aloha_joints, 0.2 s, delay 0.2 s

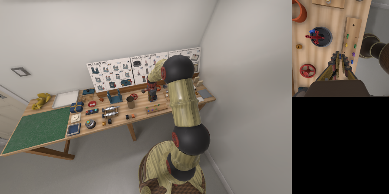R joints 5 17 29 94 -1 41 77, 580 -56 111, -2 -2 -100, -99 -15 2, 6. Torso joints 255. Camera 48 168 890, 59 -19 -78, -30 -95 0
[0.095, 0.291, 0.503, 1.638, -0.024, 0.721, 1.346, 0.05, 0.255]

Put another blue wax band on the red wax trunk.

[0.080, 0.442, 0.382, 1.409, -0.099, 0.965, 0.891, 0.00, 0.255]
